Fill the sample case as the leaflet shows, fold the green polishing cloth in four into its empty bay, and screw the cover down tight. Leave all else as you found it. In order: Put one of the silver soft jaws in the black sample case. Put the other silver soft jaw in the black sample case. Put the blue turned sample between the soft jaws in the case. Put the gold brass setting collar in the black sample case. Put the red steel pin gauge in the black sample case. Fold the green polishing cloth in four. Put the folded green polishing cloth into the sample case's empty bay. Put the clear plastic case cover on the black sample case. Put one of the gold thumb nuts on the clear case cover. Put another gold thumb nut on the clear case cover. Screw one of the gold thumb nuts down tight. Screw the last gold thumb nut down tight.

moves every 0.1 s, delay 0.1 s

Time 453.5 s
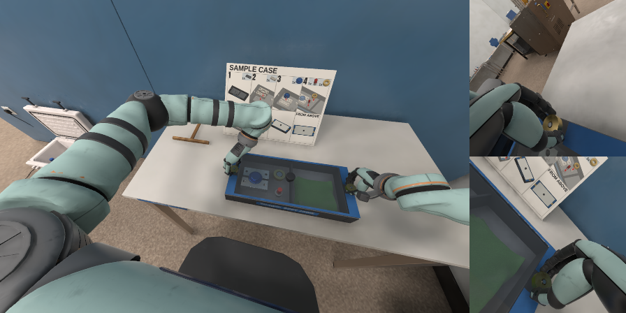C554 R594619309498600499519501598023t513520604i517555605m504556606e635539236 L498618328500600499568501573022t512478604i518445605m503443606e449555326 E514549

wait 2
Rt501509498i500494498m500495498 Lt499488496i499510497m501506498
Rt500502500i500499500m500499500 Lt500497500i500502500m500502500
Rt500499500i500501500m500501500 Lt500501500i500499500m500499500
Rt500499500i500501500m500502500 Lt500501500i500499500m500499500
Rt500498500i500502500m500502500 Lt499502500i500499500m500498500
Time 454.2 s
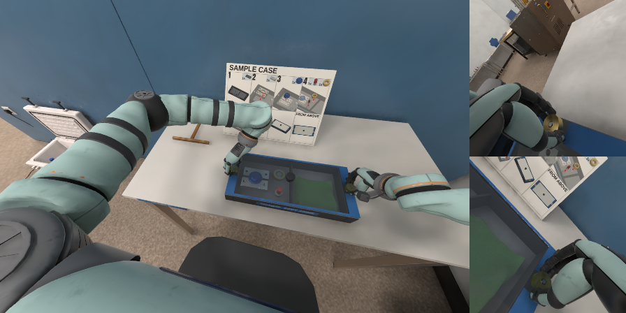C554 R594619309498600499519501598025t513519605i517557606m503557606e635539236 L498618328500600499568501573024t513479604i518443606m503442606e449555326 E514549

Rt500497500i500502500m500502500 Lt499502500i500499500m500498500
Rt500494500i499507500m500507500 Lt499507500i499494499m500494499
Rt500492500i500511499m500509499 Lt500509500i499489499m500492499
Rt500494500i500508500m500507499
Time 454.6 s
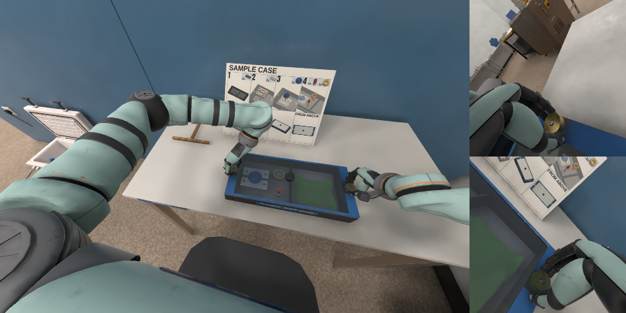C553 R594619309498600499519501598032t513516605i517561606m503561606e635539236 L499618328500600499568501573030t512482604i518440606m503439606e449556326 E514549

Rt500497500i501503500 Lt501504500i500496500
hold
hold
R499499499500499499500t500499500i500501500m500501500 L499498499500499500500t500501500
R500500498500495499500 L499499499500495500500
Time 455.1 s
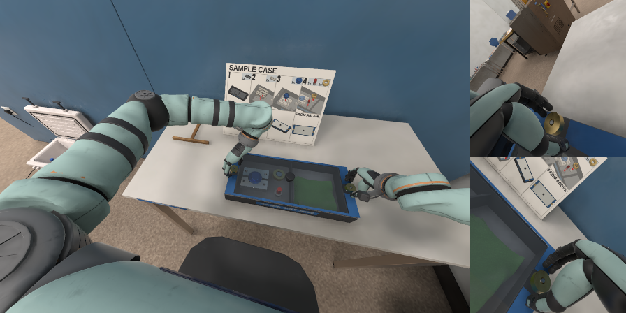C553 R594619309498600499519501598044t513511605i518568606m503568605e634539236 L499618328500600499568501573044t513489604i518432605m503432605e449556326 E514549

R501500498500490500500 L499499499500490500500
R500500498500484500500 L499499499500483500500
R500499498500477500500 L499499499500476500500
R499498498500470500500e498488497 L499499499500469500500
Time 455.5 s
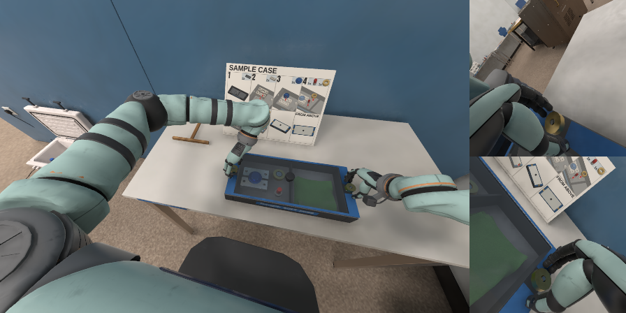C553 R595620308499600499504501600046t513510605i518569606m503569605e635538234 L499618328500600499556501583045t512490604i518432605m503432605e448556326 E514549

R499498499500467500500 L499499498500466500500
R499498500500470501500 L499499499500469500500e480501498
R499497501500474501500 L499498500500473500500
R500498501501475499500e498499510 L498499499500474499500
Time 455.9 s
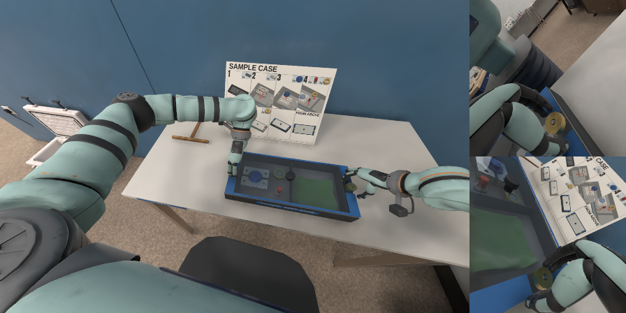C554 R594619308499600498459501591046t513510605i518569606m503569605e634532234 L499617327499600499511501599045t512490604i518432605m503432605e439556325 E514549

R500499500501471499500 L498500498500470499500
R499499498500466500500 L499499499500466500500
R497498498500463501500 L499498500500463500500
R497498499500463501500 L498498500500462500500
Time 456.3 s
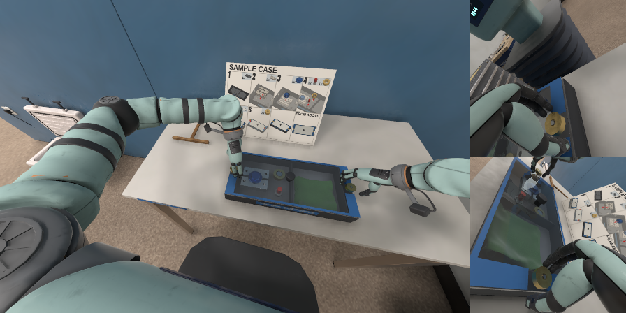C554 R595620309501600498424501565046t513510605i518569606m503569605e634535236 L498618327500600500465500594045t512490604i518432605m503432605e429558324 E514549

R497498500500463501500 L498499500500462499500
R498498499500463500500 L499499499500462499500e472493490
R499498499501463499500 L499499499500461500500
R499498499501463499500 L499498499501461500500
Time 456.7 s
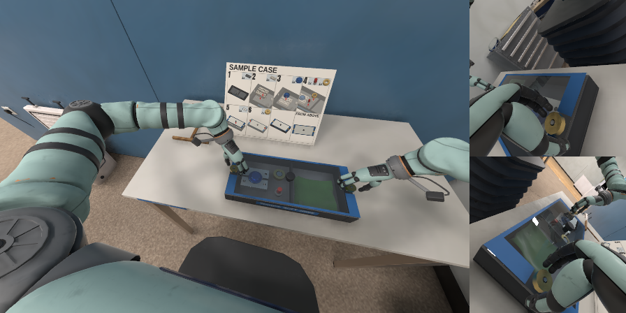C554 R593619308500600499401500513046t513510605i518569606m503569605e633542244 L498618327499600499419500558045t512490604i518432605m503432605e416556319 E514549

R499499499500463499500e489506529 L498499498501462500500
R499499499499463499500 L499499498500462500500
R499498499499463499500 L499498498500462499500
R500498500500463499500 L500498498500462499500
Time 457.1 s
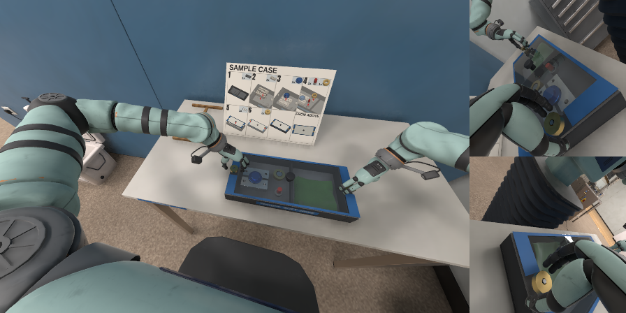C554 R593619308500600500410500457046t513510605i518569606m503569605e629545256 L498618327499600500400499502045t512490604i518432605m503432605e408550316 E514549

R500499500500463499500 L500499498500462500500
R499498499500463498500e485499524 L500499499501461500500
R499498499501463498500 L500498500501461500500
R500498499501463499500 L500498500501461500500
